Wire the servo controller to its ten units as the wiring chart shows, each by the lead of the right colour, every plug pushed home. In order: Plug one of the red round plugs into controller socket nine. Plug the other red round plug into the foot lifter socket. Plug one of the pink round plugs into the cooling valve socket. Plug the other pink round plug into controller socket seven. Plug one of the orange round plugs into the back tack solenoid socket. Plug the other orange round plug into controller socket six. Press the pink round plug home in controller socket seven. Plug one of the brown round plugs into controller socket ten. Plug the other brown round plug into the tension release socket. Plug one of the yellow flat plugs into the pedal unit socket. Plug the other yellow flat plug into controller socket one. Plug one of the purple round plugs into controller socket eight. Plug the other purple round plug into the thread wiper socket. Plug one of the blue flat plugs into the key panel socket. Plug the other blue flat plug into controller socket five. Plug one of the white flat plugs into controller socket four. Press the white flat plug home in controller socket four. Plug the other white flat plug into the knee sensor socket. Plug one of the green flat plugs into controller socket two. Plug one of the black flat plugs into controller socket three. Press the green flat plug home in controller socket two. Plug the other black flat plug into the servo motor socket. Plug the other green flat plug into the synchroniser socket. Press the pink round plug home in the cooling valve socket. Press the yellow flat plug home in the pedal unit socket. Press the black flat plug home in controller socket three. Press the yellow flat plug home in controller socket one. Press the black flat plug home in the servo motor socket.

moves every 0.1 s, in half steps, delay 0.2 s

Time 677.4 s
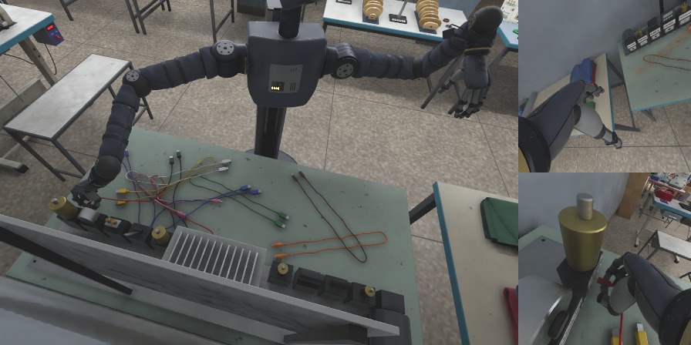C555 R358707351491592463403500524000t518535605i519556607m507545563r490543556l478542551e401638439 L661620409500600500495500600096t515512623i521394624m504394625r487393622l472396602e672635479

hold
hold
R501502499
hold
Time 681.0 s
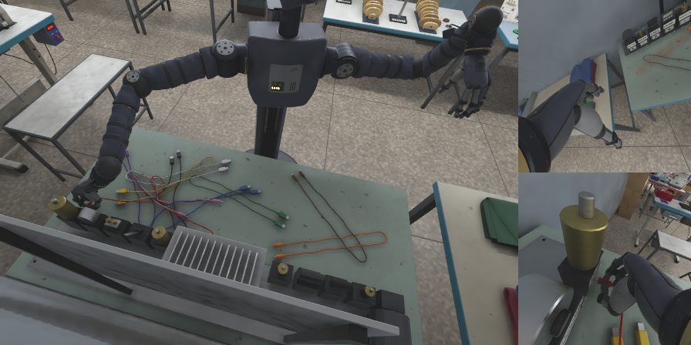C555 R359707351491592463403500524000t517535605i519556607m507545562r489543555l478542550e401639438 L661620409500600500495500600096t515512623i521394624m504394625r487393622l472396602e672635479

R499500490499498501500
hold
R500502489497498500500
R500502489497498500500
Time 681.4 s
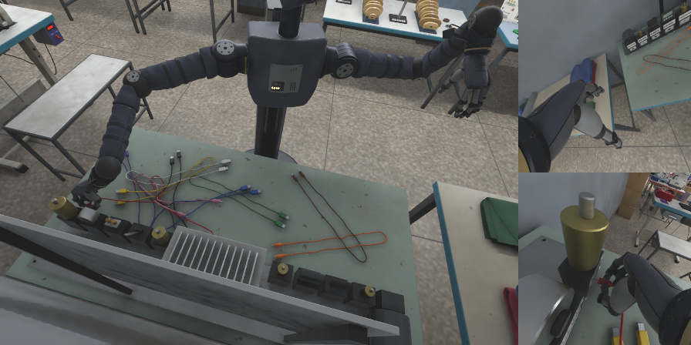C555 R359707351490592462403499524000t517535605i519556607m507545563r489543555l478542550e401639438 L661620409500600500495500600096t515512623i521394624m504394625r487393622l472396602e672635479

R500500489496498501500
R499500487496498501500
R500502486496498501500
R500502486496498501500
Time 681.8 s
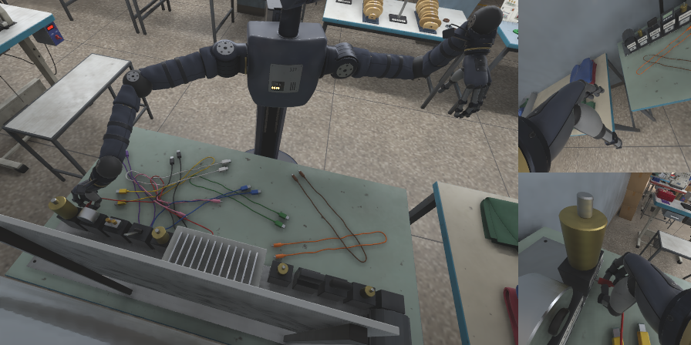C555 R358707351490591460403499523000t516535605i519556607m507545563r489543555l478542550e401639439 L661620409500600500495500600096t515512623i521394624m504394625r487393622l472396602e672635479

R502500484496498501500
R502500484493498501500
R502500484493498501500
R502500484494498500500
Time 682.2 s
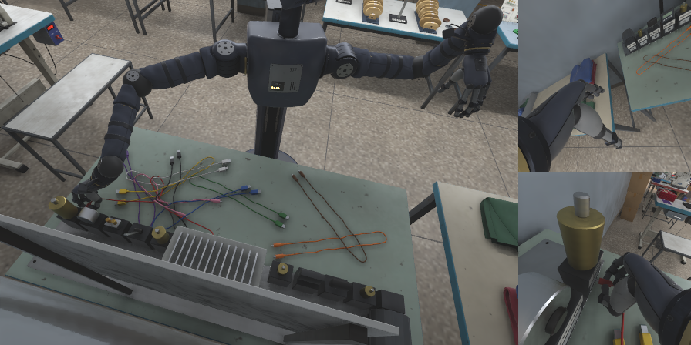C555 R358707350489590457403498522000t516536605i519556607m507545563r489543555l478542550e401639440 L661620409500600500495500600096t515512623i521394624m504394625r487393622l472396602e672635479

R502500484494498500500
R502500484493498501500
R502500484493498501500
R500500483
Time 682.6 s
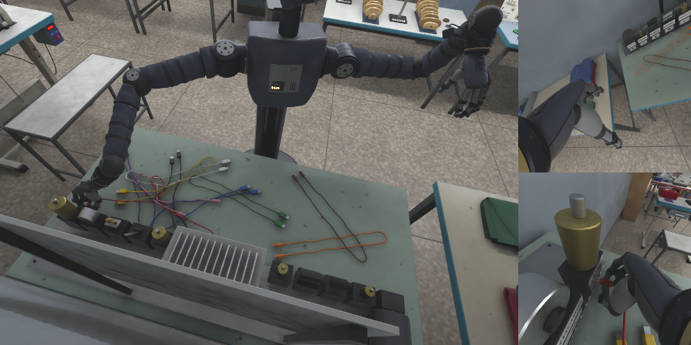C555 R358708350488587453402499522000t516536605i519556607m507545563r489543555l478542550e400639441 L661620409500600500495500600096t515512623i521394624m504394625r487393622l472396602e672635479

Rt507517492
R503500483
R502500482
hold
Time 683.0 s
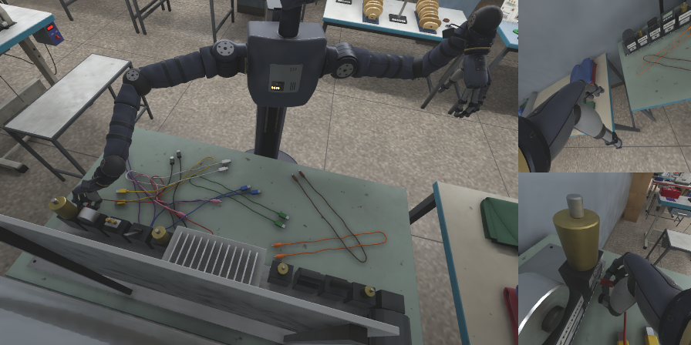C555 R358708349488586451402498522000t516536605i519556607m507545563r489543555l478542550e400639441 L661620410500600500495500600096t515512623i521394624m504394625r487393622l472396602e672635479

R502498484
Rt504517491
R502500484
R502500484
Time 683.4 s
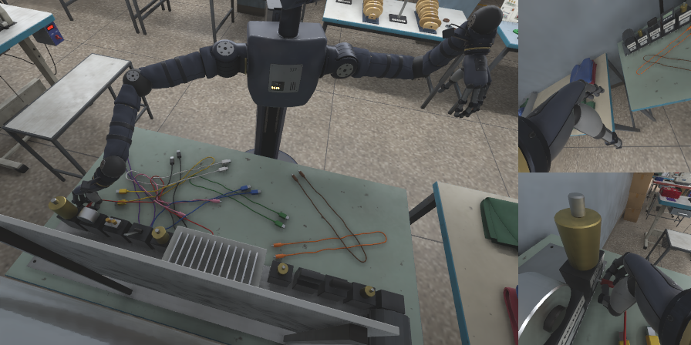C555 R358708349488586451402498522000t516536605i519556607m507545563r489543555l478542550e400639441 L661620409500600500495500600096t515512623i521394624m504394625r487393622l472396602e672635479

R502500484
R502498484
hold
R502498484500500497500
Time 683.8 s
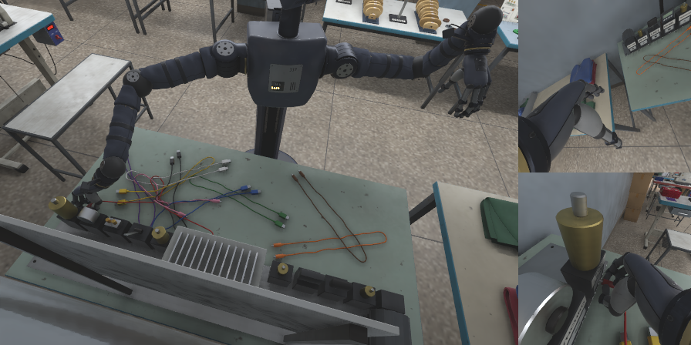C555 R358708348488586451402498522000t514536605i519556607m507545563r489543555l478542550e401639440 L661620409500600500495500600096t515512623i521394624m504394625r487393622l472396602e672635479

R502500484
hold
R501498487
R501498487
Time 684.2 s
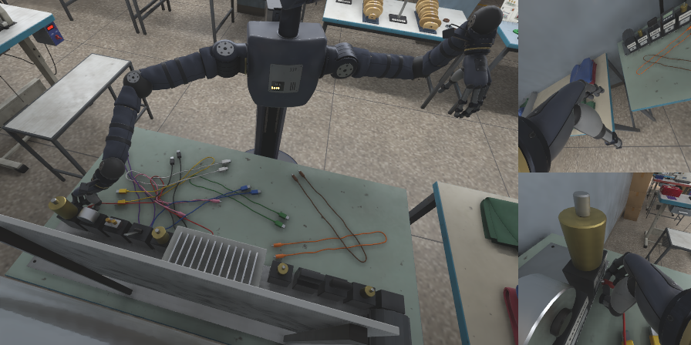C555 R358709347489586451402500522000t514536605i519556607m507545563r489543555l478542550e401640439 L661620409500600500495500600096t515512623i521394624m504394625r487393622l472396602e672635479

R500498486
R500500486
hold
R500500489t503513493i502488494
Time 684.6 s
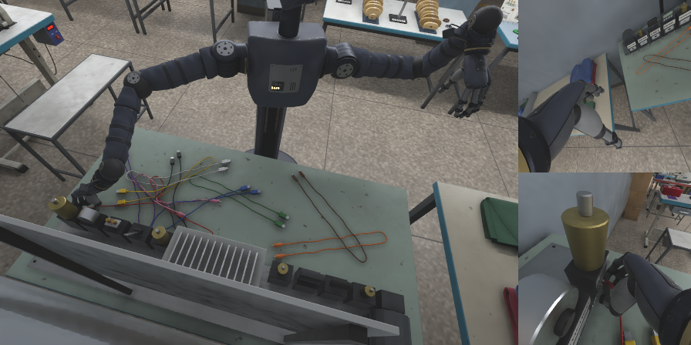C555 R358709346489586450402500522000t516539604i519552605m507545563r489543555l478542550e402640438 L661620409500600500495500600096t515512623i521394624m504394625r487393622l472396602e672635479

R500500489499500499500t503514493
R500502486i503488493
R499502484t504516491i503486491
R500502483
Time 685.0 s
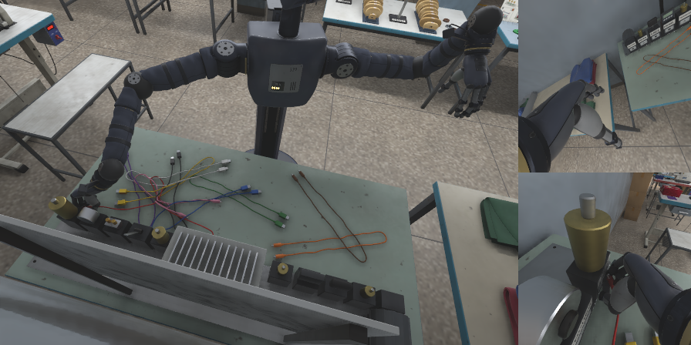C555 R358708346489586450403500522000t516540604i520550605m507545563r489543555l478542550e402640438 L661620410500600500495500600096t515512623i521394624m504394625r487393622l472396602e672635479

hold
hold
hold
R501504487
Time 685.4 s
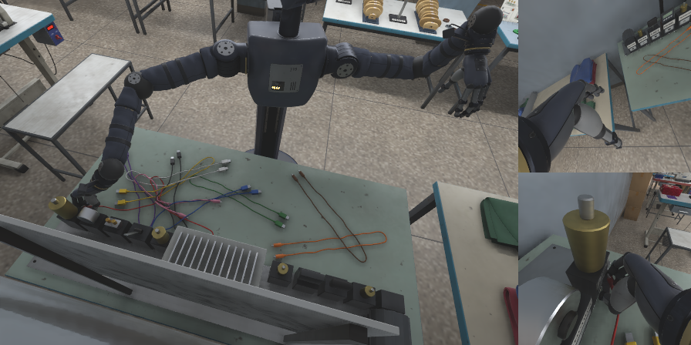C555 R358708346488586450403500523000t516540604i520550605m507545563r489543555l478542550e402640438 L661620410500600500495500600096t515512623i521394624m504394625r487393622l472396602e672635479

hold
R501504490t504517490
hold
R503504492i503485490
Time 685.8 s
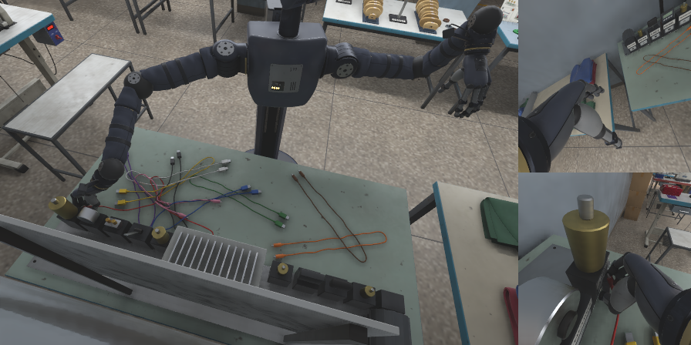C555 R358708346488586450403500523000t516540604i520550606m507545563r489543555l478542550e401640438 L661620410500600500495500600096t515512623i521394624m504394625r487393622l472396602e672635479

hold
hold
hold
hold
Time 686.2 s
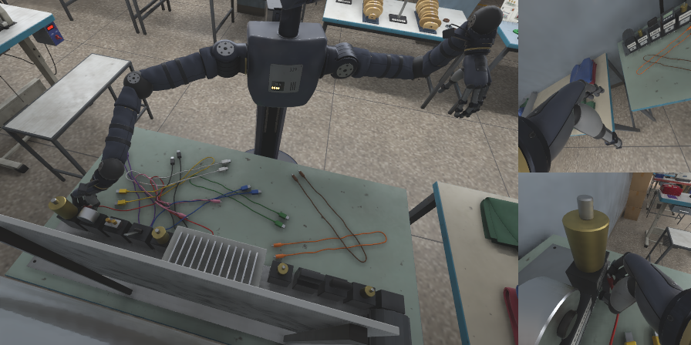C555 R358708346489586450403500522000t516541605i520550606m507545563r489543555l478542550e401640439 L661620409500600500495500600096t515512623i521394624m504394625r487393622l472396602e672635479

hold
hold
R503504492
hold
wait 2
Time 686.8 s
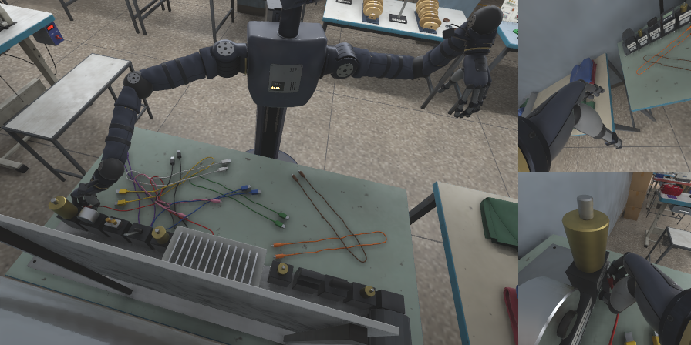C555 R358708346489586450403500522000t516541605i520550606m507545563r489543555l478542550e401640439 L661620409500600500495500600096t515512623i521394624m504394625r487393622l472396602e672635479

R501502490t504517489
hold
R501502487
R501502487500498497500
R499502499500500500500
hold
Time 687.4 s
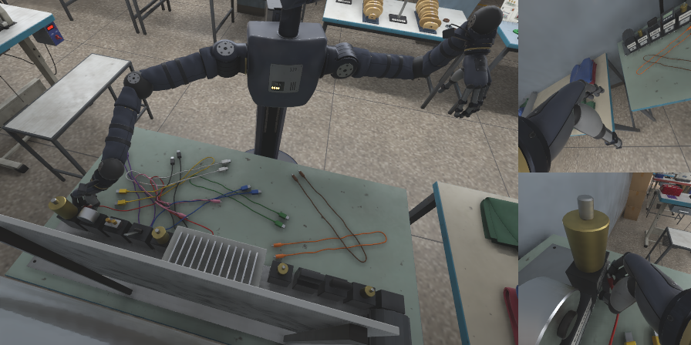C555 R358708346489586450403501522000t516541605i520550606m507545563r489543555l478542550e401640439 L661620410500600500495500600096t515512623i521394624m504394625r487393622l472396602e672635479

Ri503484489
Rt504518489
hold
Rt504518488i503484488
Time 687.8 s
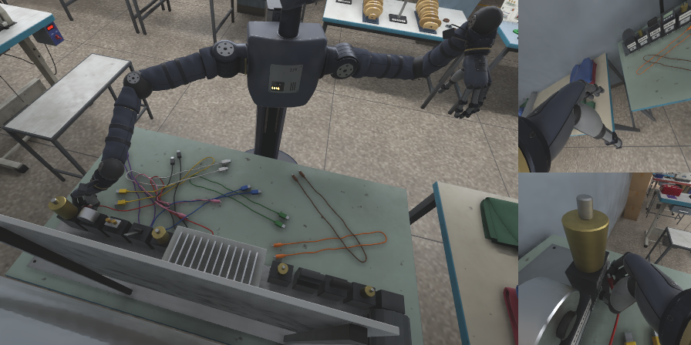C555 R358708346488586450403500523000t516541605i520550607m507545563r489543555l478542550e401640439 L661620409500600500495500600096t515512623i521394624m504394625r487393622l472396602e672635479

hold
Rt504518488
R501502499
R501502501
R504502507t504517489i503485489
R504500516t503513492i502489492m500500499
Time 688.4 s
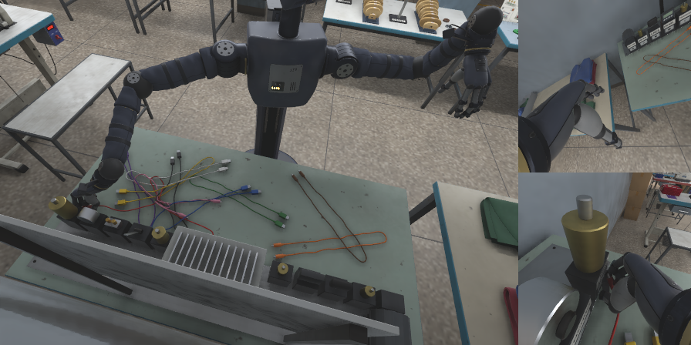C555 R358708346489586450403500523000t516541606i520550607m507545563r489543555l478542550e401640439 L661620409500600500495500600096t515512623i521394624m504394625r487393622l472396602e672635479

R504500521t502508495i501492495
R504500524
R506502525i501493495
R507502527501498499500
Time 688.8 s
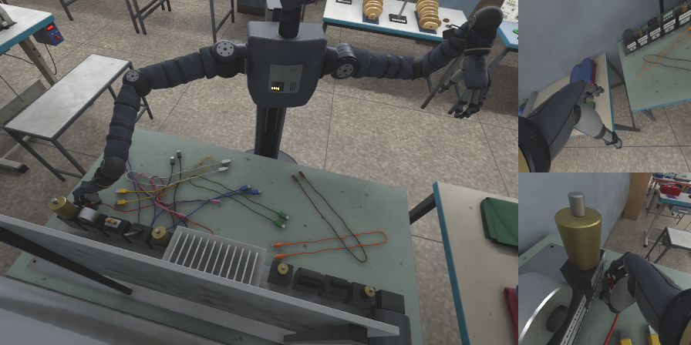C555 R359708350488586450403500522000t516541606i520550607m507545562r489543555l478542550e400639443 L661620409500600500495500600096t515512623i521394624m504394625r487393622l472396602e672635479

R504502527503494500500m500500501
R503502525506492500500
R501502524507490499500
R501500521507486499500t503510495i501492495
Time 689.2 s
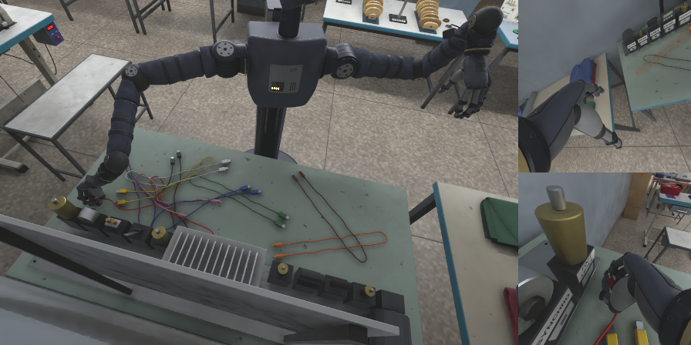C555 R360709355490587451402500520000t516541606i520550607m507545562r489543555l478542550e398637448 L661620409500600500495500600096t515512623i521394624m504394625r487393622l472396602e672635479

R500502520508484500500t503512493i502490493
R498502518508484500500t503513492i502488492
R498502516508484500500t503509495i501492495
R498502516508486500500
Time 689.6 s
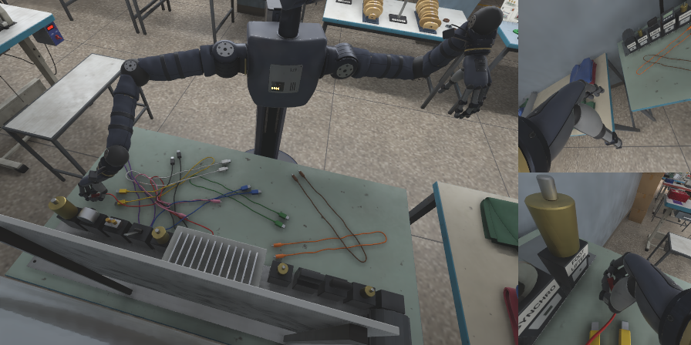C555 R360709360495589456401499510000t516541606i520550607m507545563r489543555l478542550e396635453 L661620409500600500495500600096t515512623i521394624m504394625r487393622l472396602e672635479

R500502517510486499500t503511493i502490493
R498502518510484499500t503511494i502491494
R496500518508484500500t503509495i501493495
R497502517508484500500t503511494i502491494
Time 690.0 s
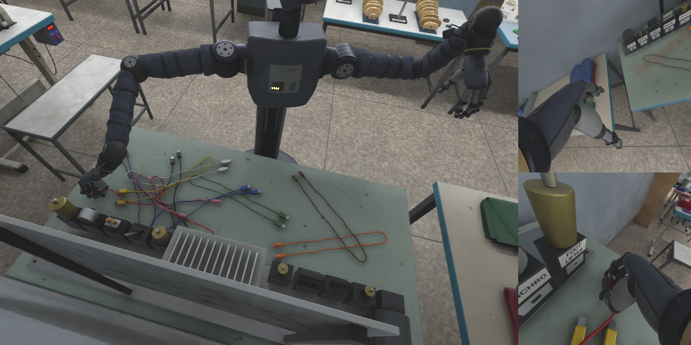C555 R360710364500592462400499499000t516541606i520550607m507545563r489543555l478542550e396634457 L661620409500600500495500600096t515512623i521394624m504394625r487393622l472396602e672635479

R498504516508484500500t503512493i502489493
R498506516508486500500t503509495i501493495
R498508516508488500500t503509495i501492495
R499510513506490500500t503511494i502491494r500500501l501499501
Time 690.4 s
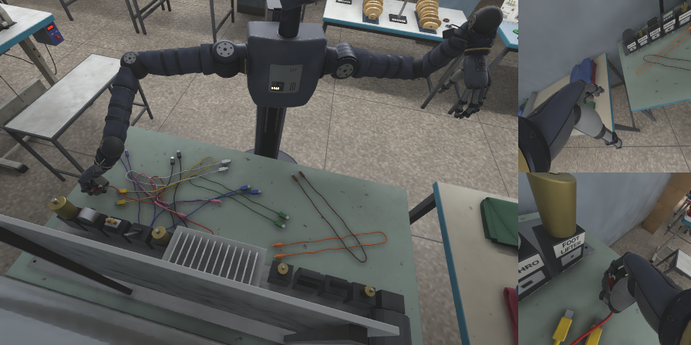C555 R360711368504595468401499487000t516541606i520550607m507545563r489543555l478542550e395633460 L661620409500600500495500600096t515512623i521394624m504394625r487393622l472396602e672635479

R499512507503494500500t503513492i502489492
R499510504t503511494i502491494
R500506500t503511493i502490493
Rt503512493i502489493
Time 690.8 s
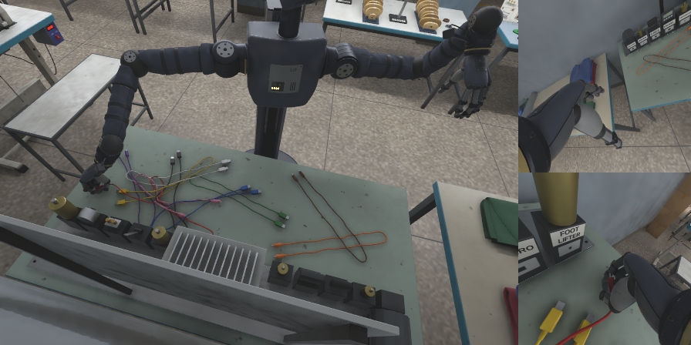C555 R359713370505596471402500481000t516541606i520550607m507545563r490543556l478541551e395633460 L661620409500600500495500600096t515512623i521394624m504394625r487393622l472396602e672635479

hold
Ri502490493
Rt503511494i502491494m500500501
Rt503508495i501494495m500500502r500499501l500500501
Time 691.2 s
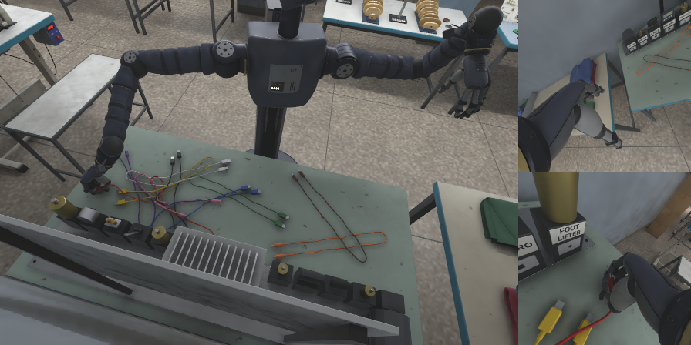C555 R359714370505596471402500481000t516541606i520550608m507545563r490543556l478541551e395633460 L661620409500600500495500600096t515512623i521394624m504394625r487393622l472396602e672635479

Rt502498498i500505498m500499505r500498504l501499503
Rt501487501i498517500m499499508r500498506l501497504
Rt499482501i497519501m499499509r500499504l500499504
Rt499483501i498517501m500499508l500499503
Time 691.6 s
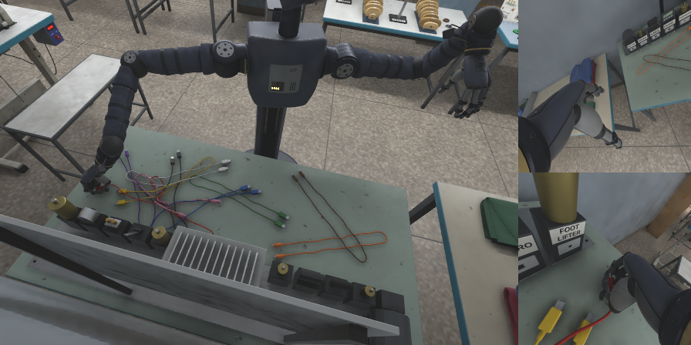C555 R359714370505596471402500481000t517540606i519553607m507544565r490541559l478541553e395633460 L661620409500600500495500600096t515512623i521394624m504394625r487393622l472396602e672635479

Rt499489501i498510500m500500506r500500502
Rt500497500i499503500m500500502l500500502
Rt500501499i500499500r500500502l501500502
Rr500500502
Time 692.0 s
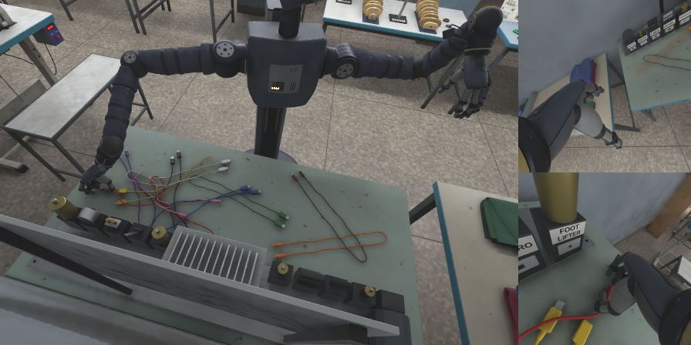C555 R359714370505596471402500481023t516520607i516574608m506543575r490541563l478539557e395633460 L661620409500600500495500600096t515512623i521394624m504394625r487393622l472396602e672635479

Rl500500501
Ri500499500l500500501
Rr500499501
hold
